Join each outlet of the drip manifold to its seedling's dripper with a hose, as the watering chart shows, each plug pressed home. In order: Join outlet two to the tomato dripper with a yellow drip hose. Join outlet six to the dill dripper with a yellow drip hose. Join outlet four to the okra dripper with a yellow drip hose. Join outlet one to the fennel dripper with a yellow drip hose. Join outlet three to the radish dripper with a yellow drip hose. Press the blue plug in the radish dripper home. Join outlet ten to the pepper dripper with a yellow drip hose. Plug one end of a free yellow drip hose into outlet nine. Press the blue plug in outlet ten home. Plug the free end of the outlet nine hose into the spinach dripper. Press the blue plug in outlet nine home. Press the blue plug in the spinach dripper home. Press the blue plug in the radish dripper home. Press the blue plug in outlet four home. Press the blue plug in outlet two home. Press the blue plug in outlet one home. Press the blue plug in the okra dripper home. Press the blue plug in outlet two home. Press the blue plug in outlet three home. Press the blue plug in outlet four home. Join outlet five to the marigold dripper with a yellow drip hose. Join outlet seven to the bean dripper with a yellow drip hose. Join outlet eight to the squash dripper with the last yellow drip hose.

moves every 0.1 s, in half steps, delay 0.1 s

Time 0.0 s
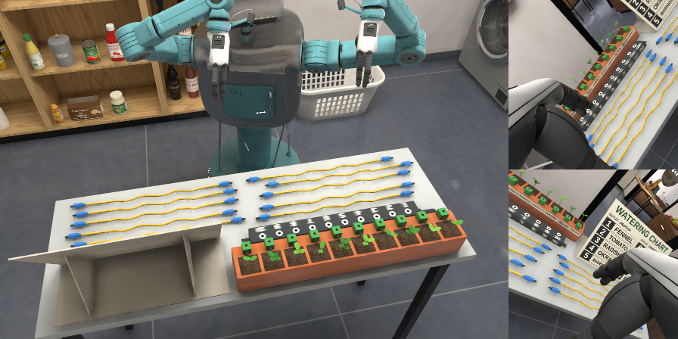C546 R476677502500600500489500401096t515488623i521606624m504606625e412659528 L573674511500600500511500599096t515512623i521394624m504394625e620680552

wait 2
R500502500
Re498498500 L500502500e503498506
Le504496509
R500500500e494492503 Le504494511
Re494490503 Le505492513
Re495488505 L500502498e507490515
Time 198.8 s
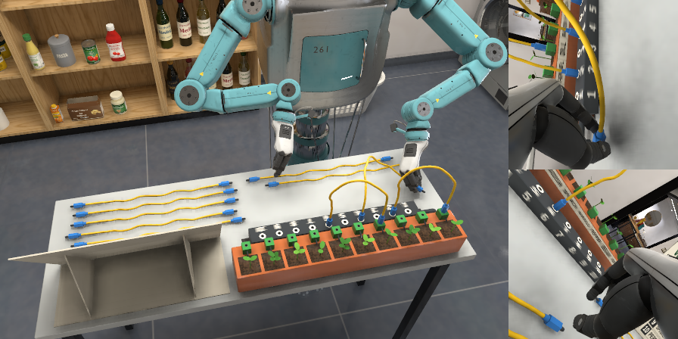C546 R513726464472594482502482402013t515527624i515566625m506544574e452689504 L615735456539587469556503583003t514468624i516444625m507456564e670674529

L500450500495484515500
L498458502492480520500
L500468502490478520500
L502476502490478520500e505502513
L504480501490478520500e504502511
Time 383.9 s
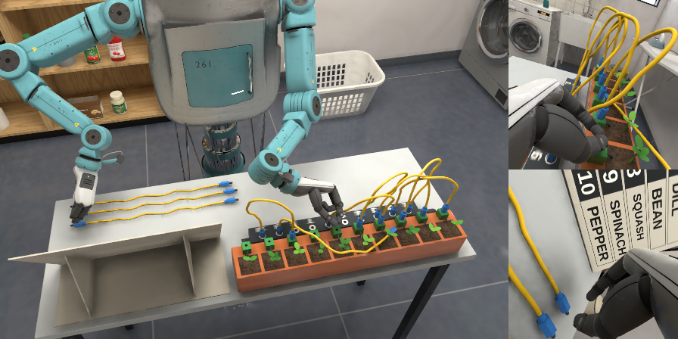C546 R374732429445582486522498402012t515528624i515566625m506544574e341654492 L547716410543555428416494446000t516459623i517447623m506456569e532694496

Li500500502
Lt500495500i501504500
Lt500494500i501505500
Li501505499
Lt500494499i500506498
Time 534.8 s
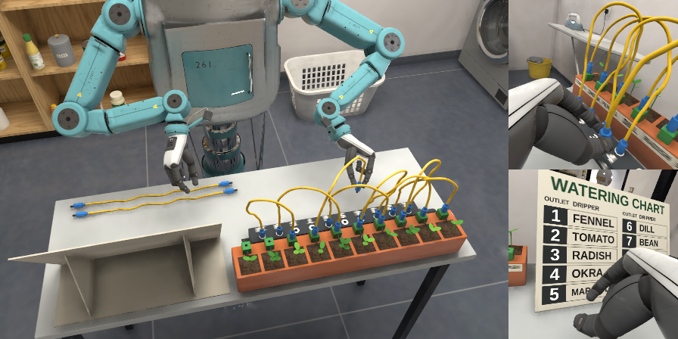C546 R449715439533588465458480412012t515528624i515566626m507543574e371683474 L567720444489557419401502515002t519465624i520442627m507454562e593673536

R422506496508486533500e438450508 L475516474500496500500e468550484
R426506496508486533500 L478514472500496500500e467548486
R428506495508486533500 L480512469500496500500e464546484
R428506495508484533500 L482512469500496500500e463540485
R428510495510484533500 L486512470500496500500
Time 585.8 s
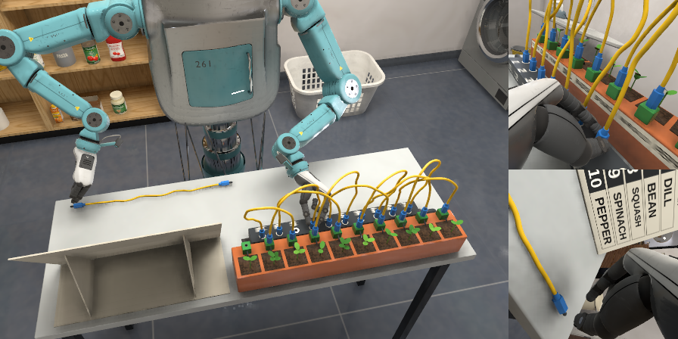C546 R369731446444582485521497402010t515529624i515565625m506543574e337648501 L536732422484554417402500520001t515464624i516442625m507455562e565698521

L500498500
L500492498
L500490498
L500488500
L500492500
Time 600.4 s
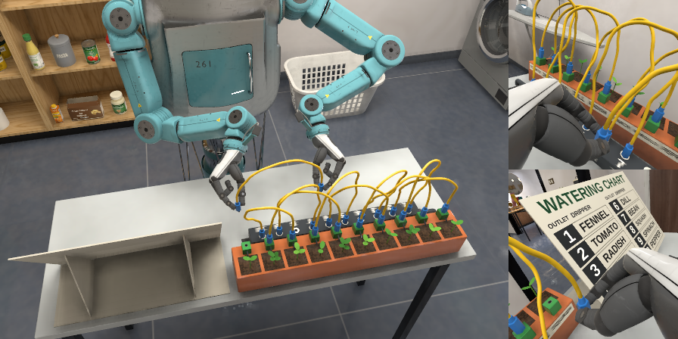C546 R486711421539558429412503454003t516534624i516558625m507545562e424704490 L542717441465558426410500543002t514465624i516441625m507455563e592670527

hold
L500500500
R500500498
R500500490500502502500 L498500498500498500500
R500500480499502504500t501518493e504488477 L493500497e494514499
R503500473499502506500e505480462 L491500496500496500500e490520500
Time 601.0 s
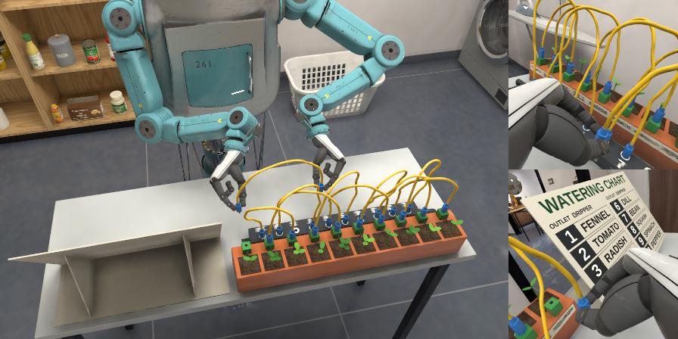C546 R486711419538558428411501454003t516534624i516558625m507545562e425703487 L542716440465558426409500542002t514465624i516441625m507455563e592672527

R504502467499504506500e507476460 L491500498500494500500e487520498
R506502464499506506500e511474459 L491500496e487520496
R506502464501506504500e511472461 L489500496500496500500e487520496
R507502464500506502500e514472465 L491500496500494500500e485520495
R510500466500506500500t502519493i503480493e516470466 L489500496500494500500e485520495
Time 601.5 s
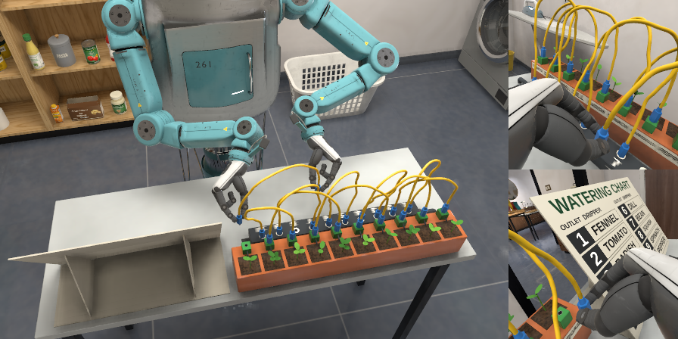C546 R487712409532559426409497459002t515535624i516559625m507545562e428696477 L539716439469558424407500538002t514465624i516441625m507455563e588677526

R510498466500504500500t502517494i503482494e516468468 L489500496500494500500e485522495
R509498464500504500500t502519493i503480492e515468471 L489500496500496500500e483522497
R510500466i504480492e515468473 L489500494498496500500e483520497
R511500470t502517494i503482493e512472475 L489500496498496500500e483520497
R510502478t503522492i505477490e509478482 L493498495500496500500
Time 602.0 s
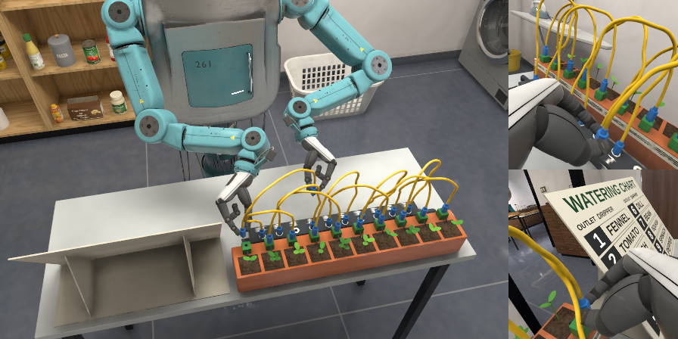C546 R490712399529559425408497462002t514535624i516558626m507546562e432688469 L536716438473557423406500533002t514465624i516441625m507455563e584683525

R507502484t503518494i503480492e508484486 L493500497
R502500491
hold
hold
hold
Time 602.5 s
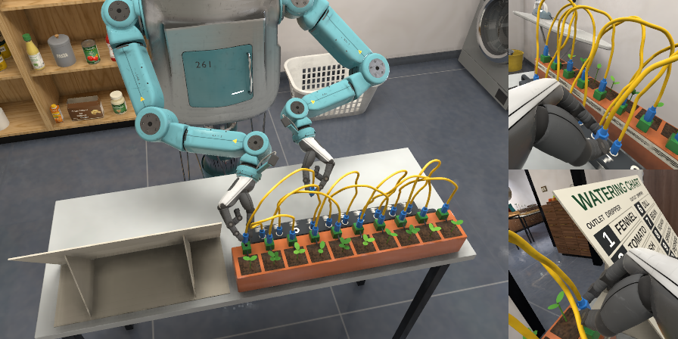C546 R490712398529559425408497461002t514534624i519558626m507546562e432685468 L536716438473557423406500533002t514465624i516441625m507455563e583683524

hold
R500502500502500498500
R502504500504500491500e495494493
R502506498508500486500e488490488
R502504498506500489500e490490488
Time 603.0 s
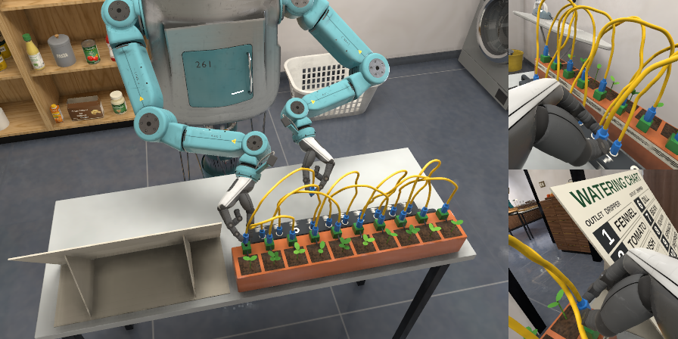C546 R491713398534560427408505462002t514535624i519558626m507546562e431685466 L536716438473557423406500533002t514465624i516441625m507455563e583683524

R500506500e494492491
R500506500e499492494
R500506498e501494494
R500506500e501494494
R500506500e501494494
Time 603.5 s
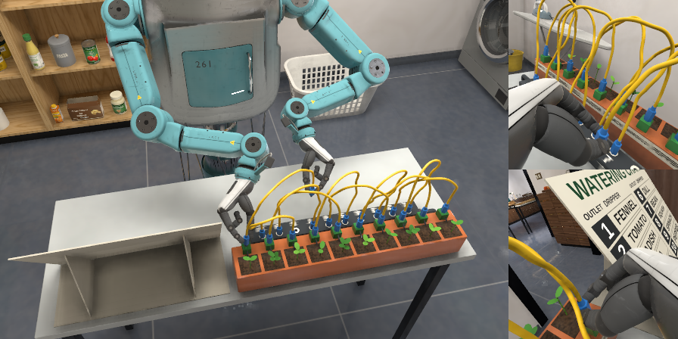C546 R491715398534560427408506462002t514535624i519558626m507546562e430683464 L536716438473557423406500533002t514465624i516441625m507455563e583683524

R500506500e501492494
R500508500e499494494
hold
Rt503522492i501477490
Rt504526489i502473487
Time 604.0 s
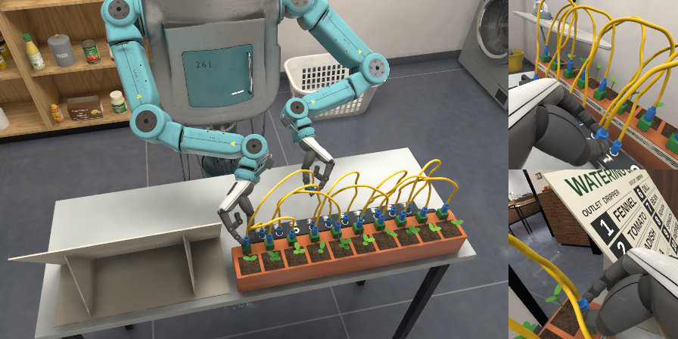C546 R491715398534560427408506462002t514534624i517558626m507546562e430681463 L536716438473557423406500533002t514465624i516441625m507455563e583684524

Rt504529487i503470484
Rt506533485i506467482
R500506500t507538481i508462478
R500510500
R500512502
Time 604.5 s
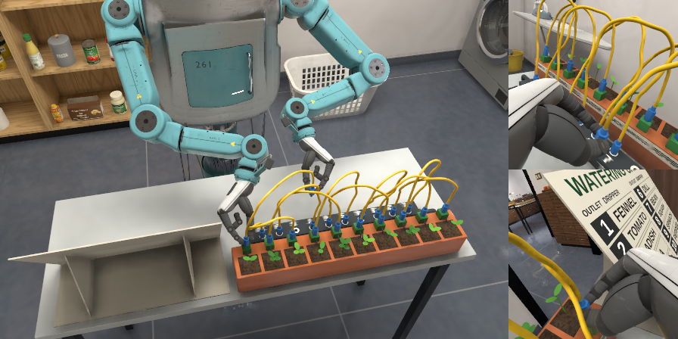C546 R491716397534559427408506462002t513534624i516557626m507546562e430682463 L536716438473557423406500533002t514465624i516441625m507455563e583683524

R500514502
R500514500
R500514500
R502516500
R502514500
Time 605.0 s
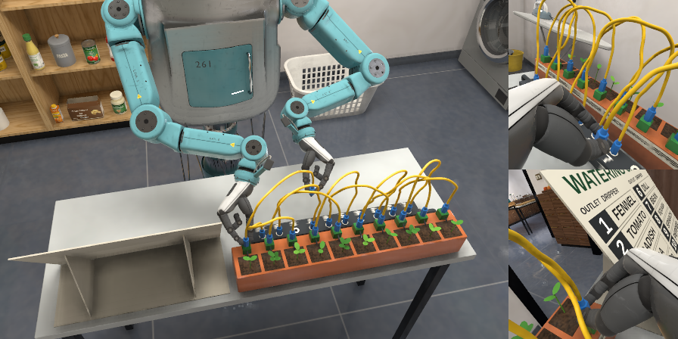C546 R491717398534559427408506462002t514534624i516557626m507546562e430682464 L536716438473557423406500533002t514465624i516441625m507455563e583684524

R502512502
R500512502
R502514500
R502516500
hold
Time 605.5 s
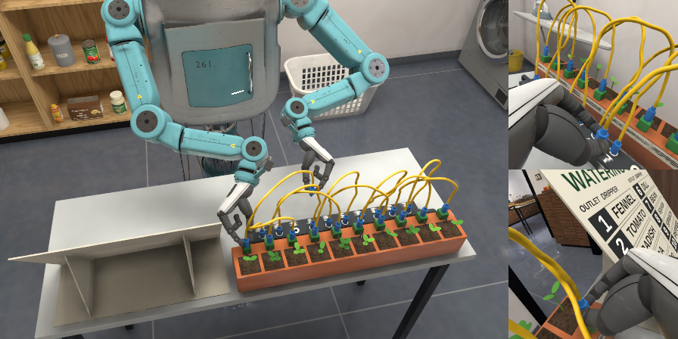C546 R490717398534559427408506462002t514534624i516557626m507546562e431682464 L536716438473557423406500533002t514465624i516441625m507455563e583683524

hold
R502512500
R502508500
R502502500
R502496500
R502492500
R502490502t505536483i507465480
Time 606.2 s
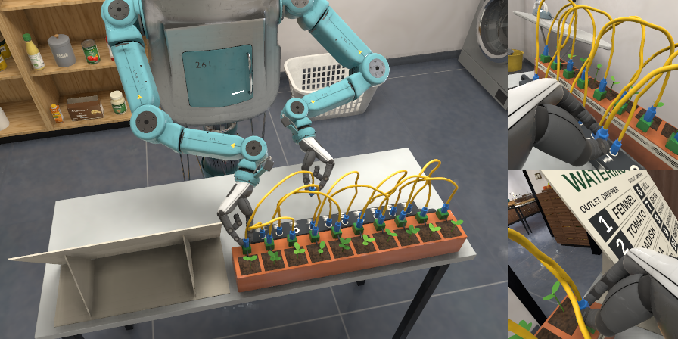C546 R491717398534560428408506462002t513535624i516557626m507546562e430682464 L536716438473557423406500533002t514465624i516441625m507455563e583684524

R502488502t505529487i506470485
R500492500t507533485i507467482 Lt501482494
R500496500t509536482i508464479
R498498502t510537481i508462477
hold
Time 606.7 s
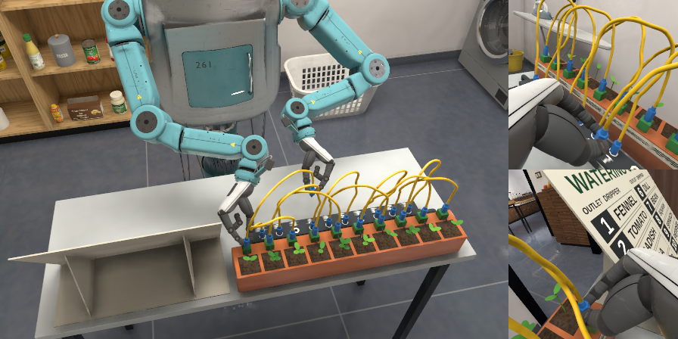C546 R491716398534560428408506462001t511535624i516557626m507546562e430682464 L536716438473557423406500533002t513465624i516441625m507455563e583683524

hold
R498500500i508463477
R498504502
R498510502
R498514502
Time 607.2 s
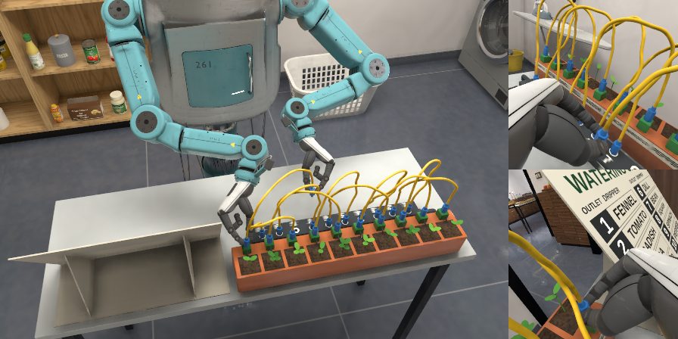C546 R491716398534559427408506462001t511535624i516557626m507546562e430682464 L536716438473557423406500533002t513465624i516441625m507455563e583683524

R498520502t509534483i507466480
R500520500t509537480i508463477
R500518500
hold
R500518500t507537481
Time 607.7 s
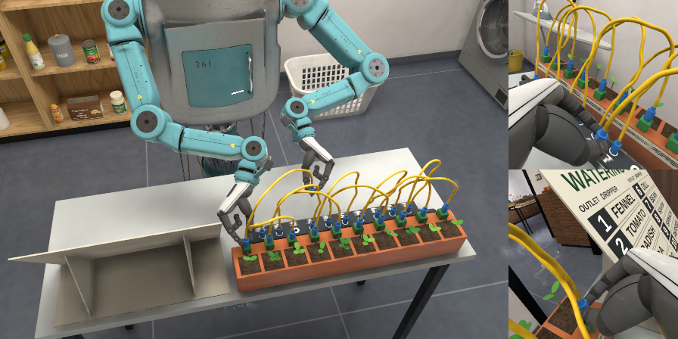C546 R490717398534559427408506462001t514535624i516557626m507546562e430683464 L536716438473557423406500533002t513465624i516441625m507455563e583683524

hold
Lt504482494
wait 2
R500508500t503520492i503480491
R500500500t499500500i500499500
Rt500499500i499501500
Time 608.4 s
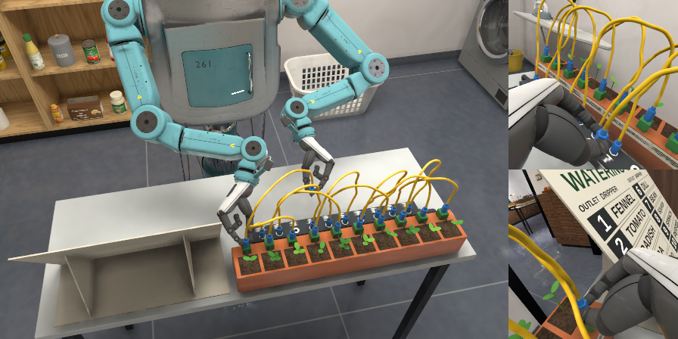C546 R490717398534560427408506462002t515534624i519558626m507546562e430683464 L536716438473557423406500533002t513465624i516441625m507455563e583684524

R500498500t500499500i498501500
R498500509t500499499i499501499
R493500518t500498499i499502499
R489496529t500495500i498506499m500499504e485522515
R486492535498500502500t501496501m500500505e482532524
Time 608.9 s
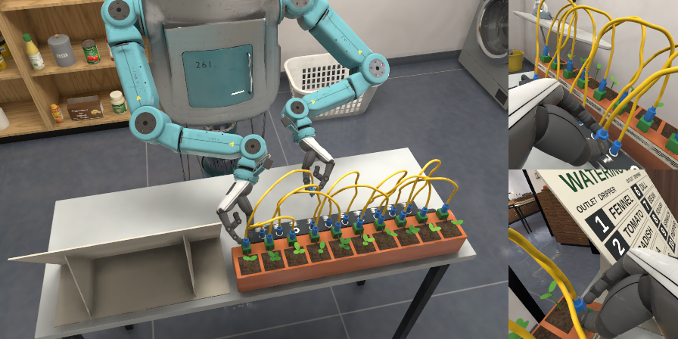C546 R490717400534560427408506461006t514532623i516560625m507546562e428685465 L536716438473557423406500533002t513465624i516441625m507455563e583683524

R487488541495498505500i499504500m500499504e482532524
R488484545489494508500i500501500m500499506e480530524
R481484552491492508500m500500504e471536530
R475488560495492505500m499501504e465542539
R464490558496492503500m500500502e458546545
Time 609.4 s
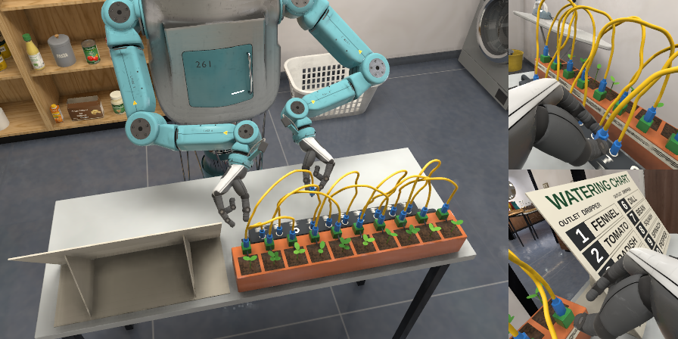C546 R485713413535558426410499457011t515528624i515565625m507544570e421695473 L536716438473557423406500533002t513465624i516441625m507455563e583683524

R457490553498492500500m500500502e450544548 L498500500500498498500
R452494548500492500500e445536545 L493502495500496498500
R451496542500492500500m500500502e445528543 L486506490500494498500
R453498533500492500500e447524543 L479510486500492498500
R458498526498492500500e451520542 L476512482500490498500
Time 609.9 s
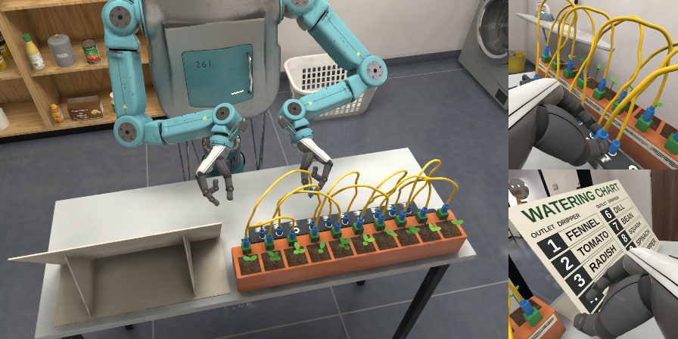C546 R473711427541558429414499449011t515528624i516565625m507544573e407704486 L533718436477558422404501529002t513465624i516441625m507455563e579687521

R461500520498494500500m500499501e459516540 L473514477498486498500e449538477
R466500516500494500500e467514539 L472518471498484498500e435546480
R476500511500496500500e475510531 L473524466500482498500t504480492i504520492e425548481
R483500507e482506522 L477526464500480498500t504482493i503518493e425540481
R491502504500498500500e490504512 L482526467500484500500t504480493i503520492e439526479
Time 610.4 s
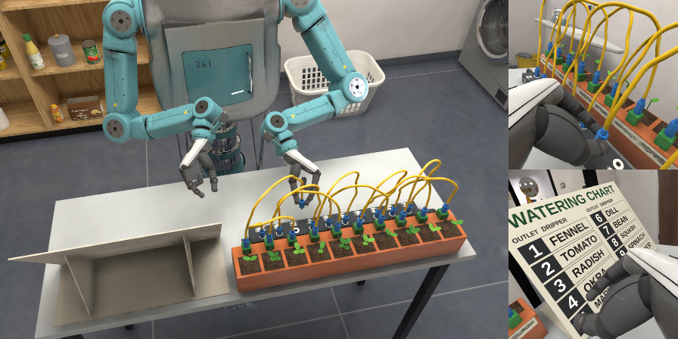C546 R465710432544557431416498445011t515528624i516565625m507543574e399707495 L527723428490557418401503514002t514465624i517441626m507455563e562697515

L486522470t504477491i503524490
L493516473500498500500t504477491i504523490
L496512476t503482494i503518493m500500499
L498506480
L499504486t504482494
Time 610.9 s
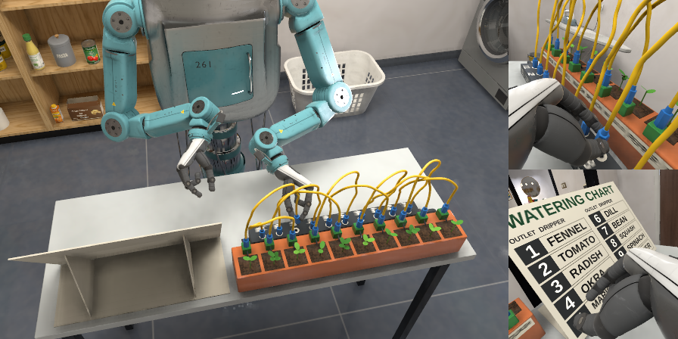C546 R464711432545557431417498445011t515528624i516565625m507543574e398707495 L525727421493557418401503510002t513465624i517441626m507455562e555699511

L500502492
hold
hold
hold
hold
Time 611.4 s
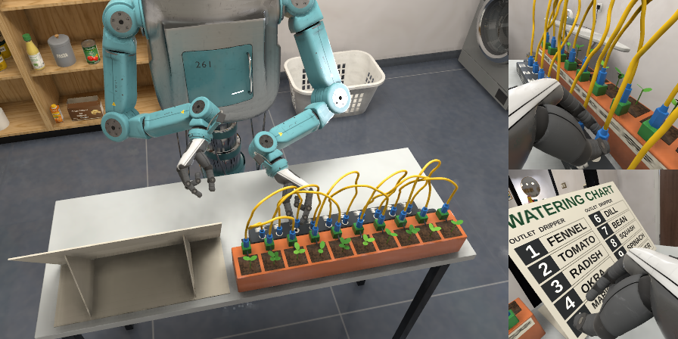C546 R464711432545557431417498445011t515528624i516565625m507543574e398707495 L525727420493557418401503511002t514465624i516441625m507455562e555699511

hold
hold
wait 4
L500502500500500502500
L498506502501500504500
L498508502
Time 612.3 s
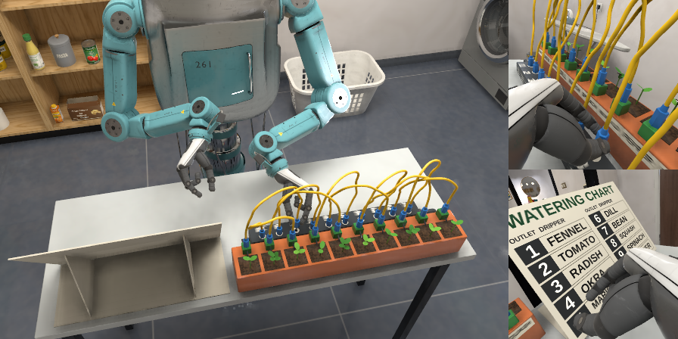C546 R464711432545557431417498445011t515528624i516565625m507543574e398707495 L525728420492557418401502511002t514465624i516441625m507455562e555699511

L500508502
L500506500
L500506500
L498506500
L500508500
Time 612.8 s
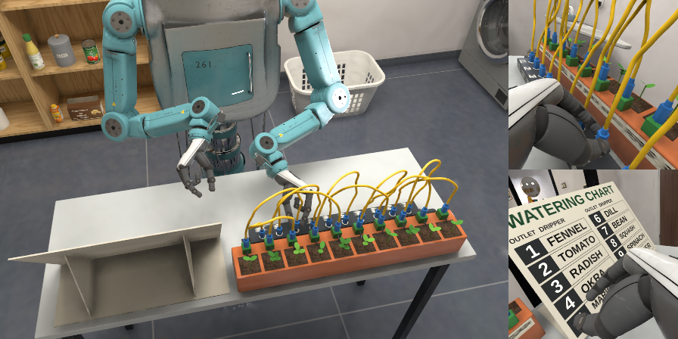C546 R464711432545557431417498445011t515528624i516565625m507543574e398707495 L525730420492557418401501510002t515465624i516441625m507455562e554699512

L500508500
L500508500
L500508500
R500500500 Lt502477491i504521491m500500501
Lt502474489i505525489
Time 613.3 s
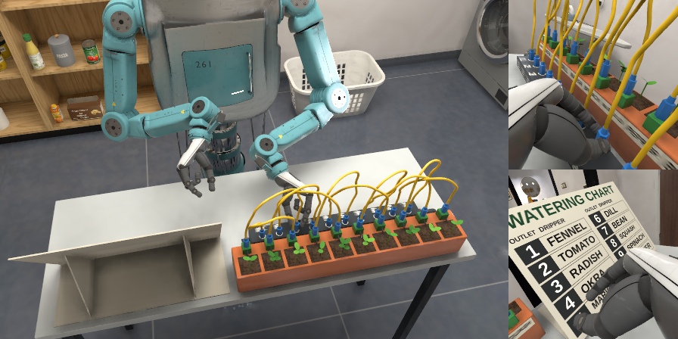C546 R464711432545557431417498445011t515528624i516565625m507543574e398707495 L525731420492557418401501511002t515465624i516441625m507455562e554700512

Lt503470486i506528486
Lt504467484i506532483
L500506500t505463480i508536479
L500510502
L498512502
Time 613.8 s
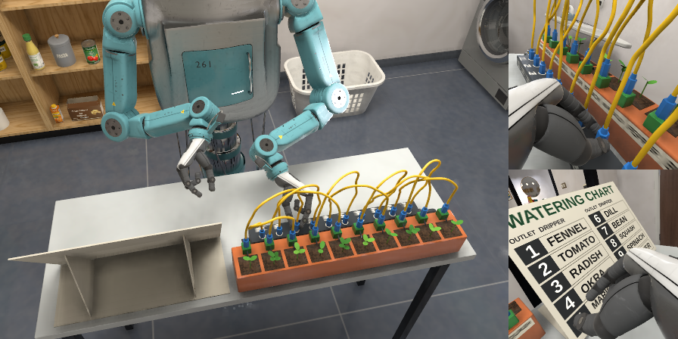C546 R464710432545557431417498445011t515528624i516565625m507543574e398707495 L525732420492557418401501510001t515464624i516441625m507455563e554700512

L500514502t504464481
hold
L500514500
hold
L498516500
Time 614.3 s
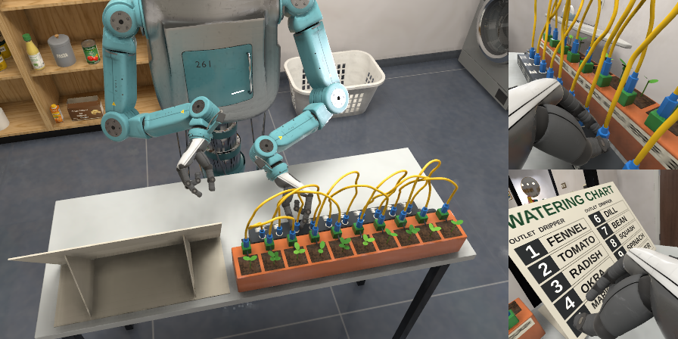C546 R464710432545557431417498445011t515528624i516565625m507543574e398707495 L525732420492556418401501510001t516464624i516441625m507455563e554700512

hold
L500512502
L500514502
hold
L500516500
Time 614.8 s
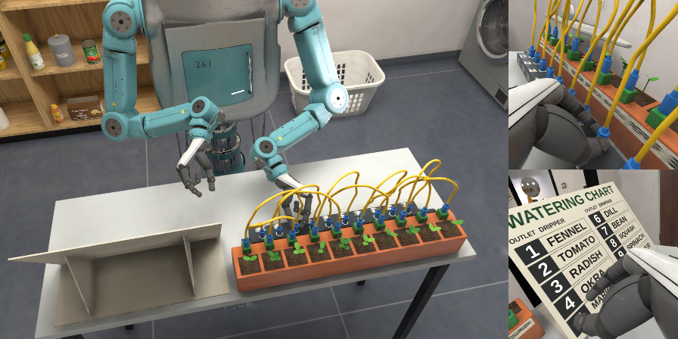C546 R464710432545557431417498445011t515528624i516565625m507543574e398707495 L525733420492556418401501510001t516464624i516441625m507455563e553700513

hold
hold
L500514502
L500508502
L500504500
L500498500t502464481
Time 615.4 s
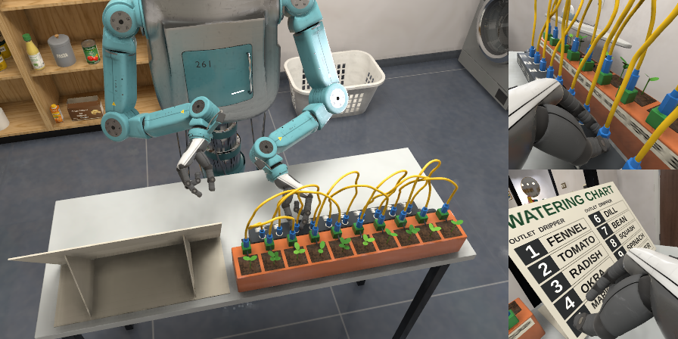C546 R464711432545557431417498445011t515528624i516565625m507543574e398707495 L525733420492557418401501511000t516464624i516442625m507455563e553700513

L500492500
L500490500
L500488500t503468484i507533482
Lt505464481i508536478
L500494500
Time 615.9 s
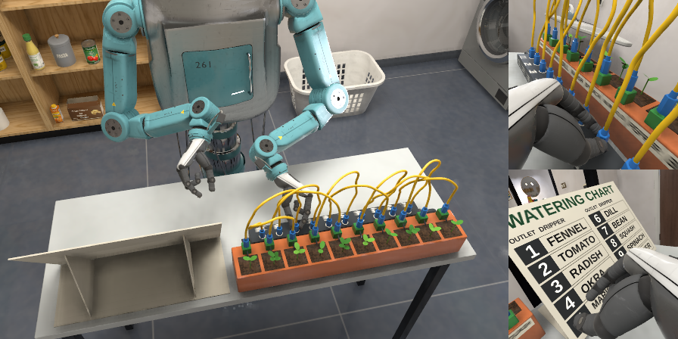C546 R464711432545557431417498445011t515528624i516565625m507543574e398707495 L524732420492558419401501511000t511463623i516442625m507455563e554700512

L502496502t508464481i508538478
L502498502
hold
hold
hold
L500504502
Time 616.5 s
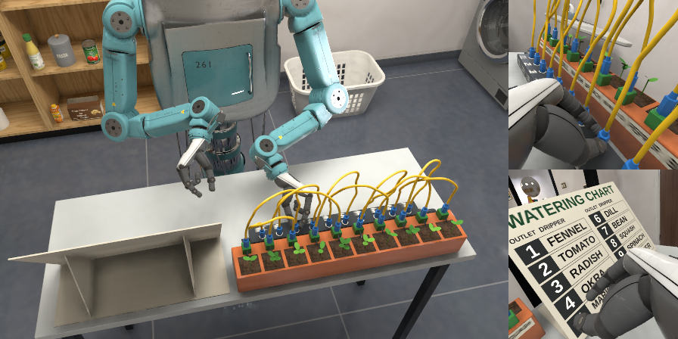C546 R464711432545557431417498445011t515528624i516565625m507543574e398707495 L525732420492557418401501511000t511463624i516443625m507455563e554700513

L500510502
L500514502
L500518502
L500520502
hold
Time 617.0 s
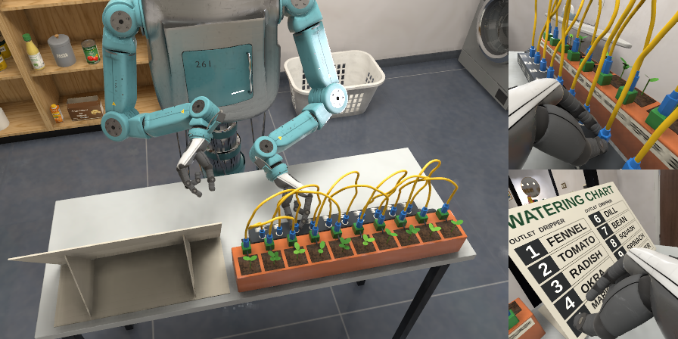C546 R464710432545557431417498445011t515528624i516565625m507543574e398707495 L525733420492556417401501510000t514463624i516443625m507455563e553701513

L500518500
L500518500
hold
hold
L500508500t502480492i503520491
L500500500t499500500i500501500
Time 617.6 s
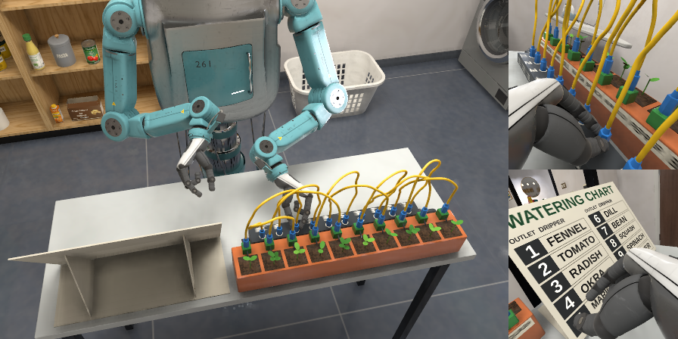C546 R464711432545557431417498445011t515528624i516565625m507543574e398707495 L525733420492556418401501511000t514463624i516442625m507455563e553701513

Lt500501500i500499500
L498502502t500501500i500499500
L500502508t500501499i500499499
L503500516500500498500t500502499i500498499
L505498526t501506500i500494500m500502503
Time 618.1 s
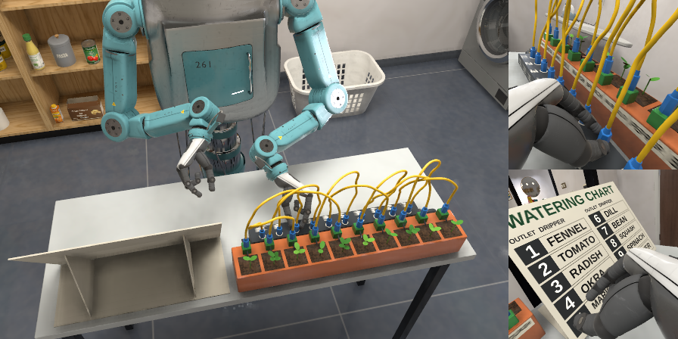C546 R464711432545557431417498445011t515528624i516565625m507543574e398707495 L525733422492557418401501511004t514466623i516440625m507455563e554701514

L506496531500500498500m500501503
L509488535500502498500t501504501i499497500m500501507
L509482537500504500500m500499505e533494522
L512478543500508500500m500500504
L514474544500510500500m500500502
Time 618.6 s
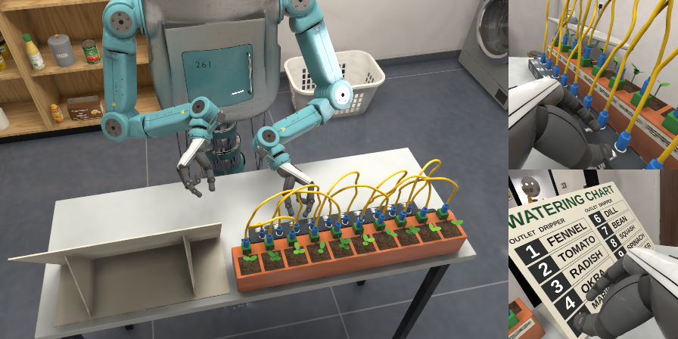C546 R464711432545557431417498445011t515528624i516565625m507543574e398707495 L527729432490557418401502514011t515472624i515435625m507456570e561700521

L516474542500510500500m500500502
L516476540500508500500m499500502
L515480534500508500500m499500502
L512484530500508500500m500500502
L511488524500508500500m500500502
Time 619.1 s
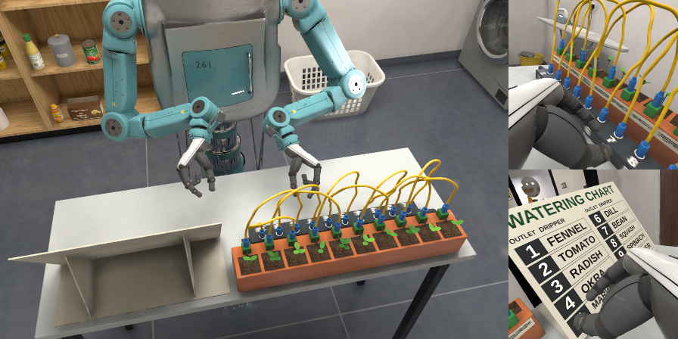C546 R464711432545557431417498445011t515528624i516565625m507543574e398707495 L531723442483557420402502522011t515472624i515435625m506457572e572696529

L510490521500506500500m500500502e525482516
L509492517500504500500e520484510
L506496511
L503500506500502500500
hold
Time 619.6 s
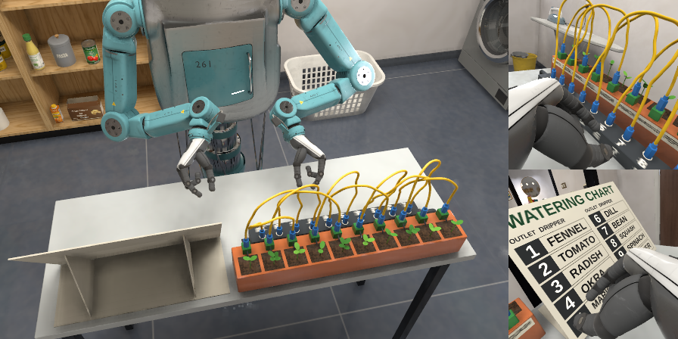C546 R464711432545557431417498445011t515528624i516565625m507543574e398707495 L533721446480557420403502526011t515472624i515435625m506457574e576693532

hold
R496498503500500502500t500497500i499503500 L503498506502500500500t500503500i500497500
R491496508502500502500t500492500i499509500 L506494511t500509500i500491500
R488496510505500503500t500486500i500514500 L509492517504502497500t500514500i500486500
R486494511505500503500t500483500i500517500e497504515 L510492519506502497500t500517500i500483500
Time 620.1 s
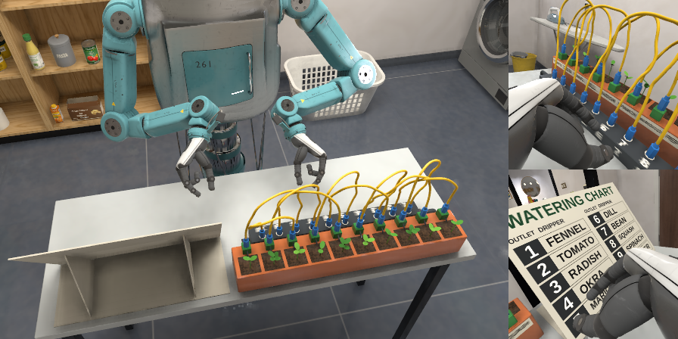C546 R463710433544559432417498445018t515524625i515570625m507543574e397707496 L534720448480558421404502526019t515477624i515430625m506457574e578692534

R482494512505500505500t500482500i500517500e496508521 L512490518506502499500t500518500i500482500
R480494514507500505500t500482500i500518500e496506521 L512488522506502499500t500518500i500482500
R478494514507500505500t500482500i500517500e495506519 L513488524506502499500t501518500i500482500
R480494514507500505500t500483498i500515498e496504521 L513488524506500499500t500517498i500485498
R482494514505500505500i500509498e499504518 L513490524506500499500t500510498
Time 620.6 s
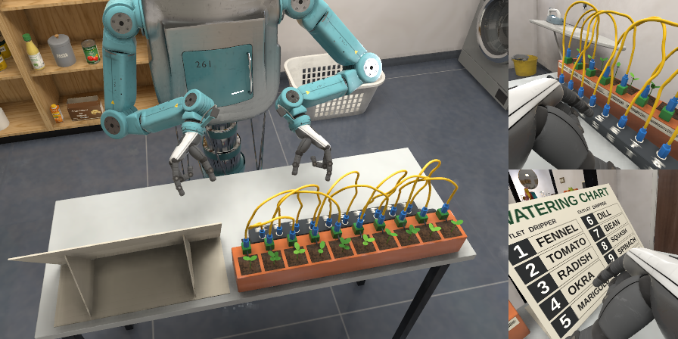C546 R457709437541565436417498444064t515493625i515601625m507543574e396709501 L538717454480563425404502528065t515507624i515398625m506457574e583688537

R484494513505502505500e501504518 L510490522506502497500
R486496511505502503500e503506518 L510492519506502497500
R489496508505500503500e503506518 L509494515
R491498506e505506517 L507494513504500499500
R493498505502500502500e505504517 L506494511
